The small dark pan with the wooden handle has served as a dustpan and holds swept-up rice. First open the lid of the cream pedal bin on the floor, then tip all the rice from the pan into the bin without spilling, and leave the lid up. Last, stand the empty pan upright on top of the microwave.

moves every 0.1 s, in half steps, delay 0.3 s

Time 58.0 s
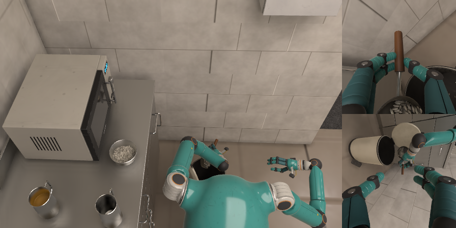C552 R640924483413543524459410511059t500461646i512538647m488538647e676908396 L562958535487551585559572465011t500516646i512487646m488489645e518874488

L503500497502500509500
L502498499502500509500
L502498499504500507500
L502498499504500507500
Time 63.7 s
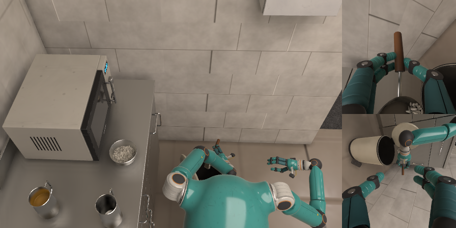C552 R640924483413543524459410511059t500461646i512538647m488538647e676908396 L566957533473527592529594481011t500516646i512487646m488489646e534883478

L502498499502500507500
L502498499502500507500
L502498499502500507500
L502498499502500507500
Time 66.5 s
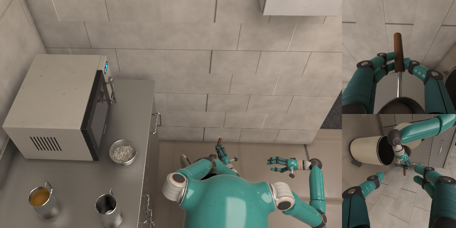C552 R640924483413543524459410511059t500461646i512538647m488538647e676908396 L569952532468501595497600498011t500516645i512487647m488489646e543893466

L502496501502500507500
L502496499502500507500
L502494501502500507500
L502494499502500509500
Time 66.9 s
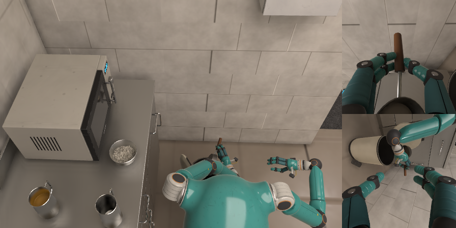C552 R640924483413543524459410511059t500461646i512538647m488538647e676908396 L569952532468498595493600500011t500516645i512487647m488489646e543894464

L501494498502500509500
L501496498502500507500
L502496499503500505500
L502494499503500505500
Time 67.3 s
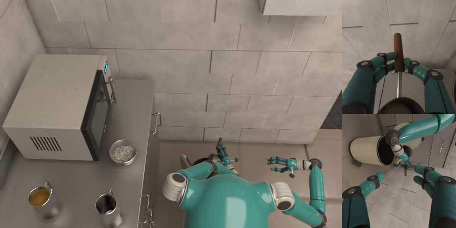C552 R640924483413543524459410511059t500461646i512538647m488538647e676908396 L569950531468494594487599502011t500516645i512487647m488489646e544895463

L501494498500500506500
L500496500500500506500
L500496500501500504500
hold
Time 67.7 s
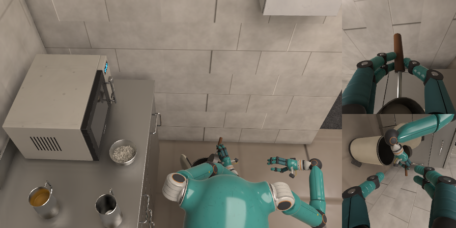C552 R640924483413543524459410511059t500461646i512538647m488538647e676908396 L570949531468491594484599504011t500516645i512487647m488489646e544896461

L502498501499500502500t500472484i500519492m500516493
L500498500
hold
hold
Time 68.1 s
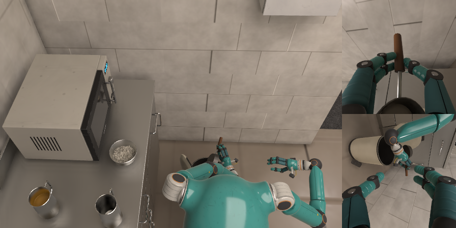C552 R640924483413543524459410511059t500461646i512538647m488538647e676908396 L570949531468489594482598505011t500516645i512487647m488489646e544896461

hold
hold
hold
hold
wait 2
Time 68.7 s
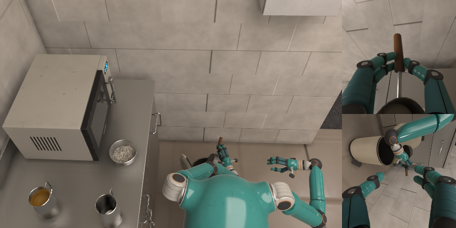C552 R640924483413543524459410511059t500461646i512538647m488538647e676908396 L570949531468489594481598505011t500516645i512487647m488489646e544896461

L502500501499500498500
L501500502495500494500
L501498502493500489500
L499496504491500487500
L499496504490500485500
L499496504489500480500
L501496504486500475500
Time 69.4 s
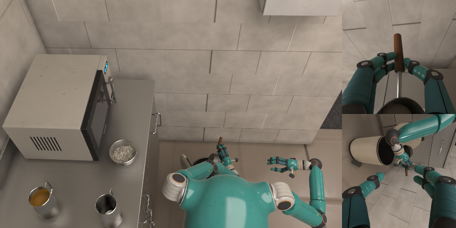C552 R640924483413543524459410511059t500461646i512538647m488538647e676908396 L570949531468494594487599502011t500516645i512487647m488489646e544893465

L500494506485500473500
L500492508484500470500
L500492508482500470500
L502490509482500470500
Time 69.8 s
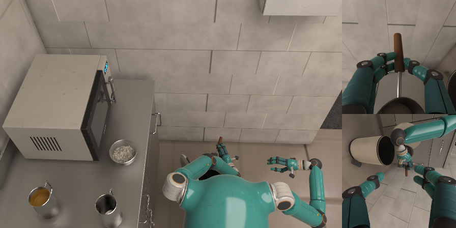C552 R640924483413543524459410511059t500461646i512538647m488538647e676908396 L570948532468507595504600494011t500516645i512487647m488489646e541885473

L503488509482500468500
L503488509482500468500
L505486510482500470500
L505484510482500470500
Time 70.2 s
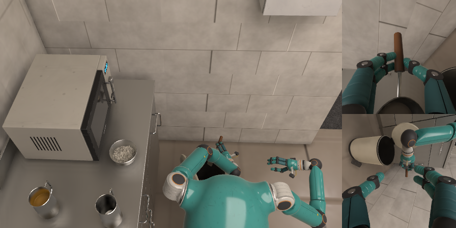C552 R640924483413543524459410511059t500461646i512538647m488538647e676908396 L570947534472525593527595482011t500516645i512487647m488489646e535876481

L507484512482500470500
L507484512482500470500
L507486511482500468500
L507486511482500468500
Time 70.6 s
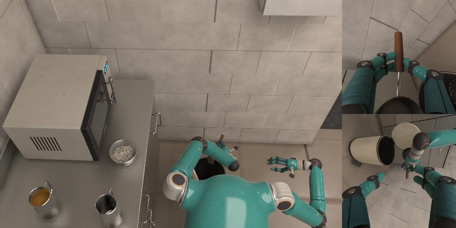C552 R640924483413543524459410511059t500461646i512538647m488538647e676908396 L571944536480543588548582471011t500516645i512487647m488488646e527868488

L507486512482500470500
L507486512482500470500
L505488510483500472500
L506490508486500475500
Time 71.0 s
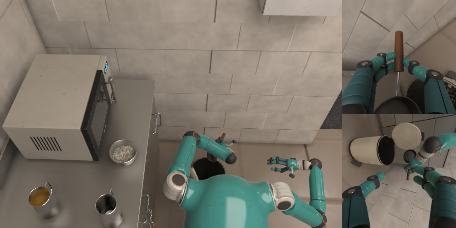C552 R640924483413543524459410511059t500461646i512538647m488538647e676908396 L573942538491555583565567463011t500515645i512486647m488488647e520864491

L506494508488500478500
L504494507491500483500
L503494505491500487500i500521491m500519491
L503496503493502489500
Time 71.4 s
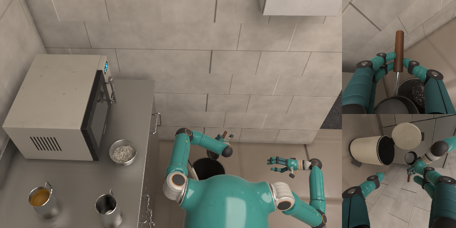C552 R640924483413543524459410511059t500461646i512538647m488538647e676908396 L575940540505565575578545456011t500515644i512486647m488487647e509861493

L501498502496500493500
L502498501497500495500
hold
L500498500
